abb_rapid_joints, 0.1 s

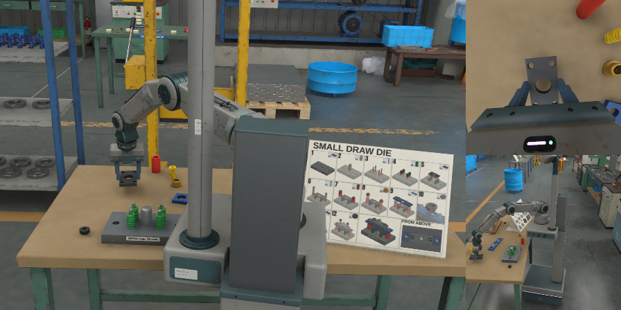R joints -51 73 -3 51 -3 47 34, 541 535 52, 16 5 -99, 30 -95 0, 59. Torso joints 614. Base. Camera -1068 -55 809, 92 13 -37, 15 -99 3
MoveAbsJ [-50.9,73.3,-3.2,51.0,-2.8,47.3,34.4], vmax, fine, tool0;
g_MoveTo 58.6;
Set_torso [614.4];
Set_base [0.0,0.0,0.0];

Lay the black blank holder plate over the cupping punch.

MoveAbsJ [-50.9,71.0,-2.7,54.7,-3.2,45.7,32.7], vmax, fine, tool0;
g_MoveTo 48.5;
Set_base [0.2,0.0,0.0];
